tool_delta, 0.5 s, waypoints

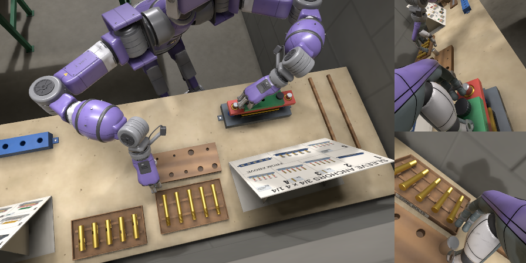R -113 839 108, 0 100 0, 24 0 -97, 41, tips 15 19 124, 24 75 125, 6 75 125, -10 40 66. L 224 784 377, 0 100 0, 89 0 46, 42, tips 15 -18 124, 24 -75 126, 6 -75 125, -10 -41 65. Base. Camera 920, 4 95 31, 100 -4 0

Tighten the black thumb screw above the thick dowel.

R500500500500500500501t500500500i500500500r500500499 L500500500500500426499t500500500i500500500m500501500r500500501 B500500500
